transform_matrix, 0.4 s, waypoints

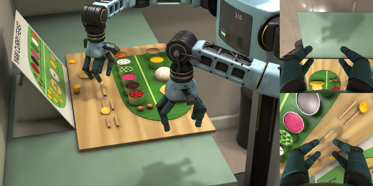R 550 -154 79, 0 -2 -100, 82 57 -1, 32, tips 18 -25 131, 19 24 131, -19 23 131, -19 -24 131. L 450 290 129, 0 1 -100, 99 -17 0, 69, tips 18 43 131, 19 -43 131, -19 -43 131, -19 42 131. Base. Camera 911 1238 843, -29 -81 -51, -93 36 -3
right matrix: -0.573 0.820 -0.003 0.550 0.820 0.572 -0.019 -0.154 -0.014 -0.013 -1.000 0.079; gripper: 0.032; thumb: 0.018 -0.025 0.131; index: 0.019 0.024 0.131; middle: -0.019 0.023 0.131; ring: -0.019 -0.024 0.131
left matrix: 0.171 0.985 0.005 0.450 0.985 -0.171 0.006 0.290 0.007 0.004 -1.000 0.129; gripper: 0.069; thumb: 0.018 0.043 0.131; index: 0.019 -0.043 0.131; middle: -0.019 -0.043 0.131; ring: -0.019 0.042 0.131
base: 0.000 0.000 0.000

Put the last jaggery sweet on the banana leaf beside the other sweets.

right matrix: -0.573 0.820 0.001 0.623 0.820 0.573 -0.006 -0.156 -0.005 -0.003 -1.000 0.075; gripper: 0.034; thumb: 0.018 -0.026 0.131; index: 0.019 0.025 0.131; middle: -0.019 0.025 0.131; ring: -0.019 -0.025 0.131
left matrix: 0.162 0.987 0.005 0.449 0.987 -0.162 -0.007 0.290 -0.006 0.006 -1.000 0.129; gripper: 0.070; thumb: 0.019 0.043 0.131; ring: -0.019 0.043 0.131
base: 0.001 0.001 0.001
